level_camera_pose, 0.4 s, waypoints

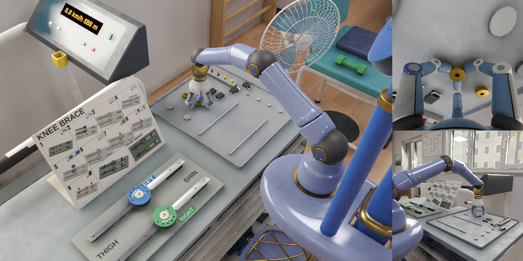R 24 1133 1249, -1 100 0, -90 0 44, 25, tips 0 -21 132, 18 10 132, -17 10 132. Base. Camera 1138, 1 72 69, 100 -1 0
R506783562499600500410500544025t500500500i500500500m500500500 B500500500

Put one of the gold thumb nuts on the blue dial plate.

R506781562499600500410500544010t500504498i495496498m506498497
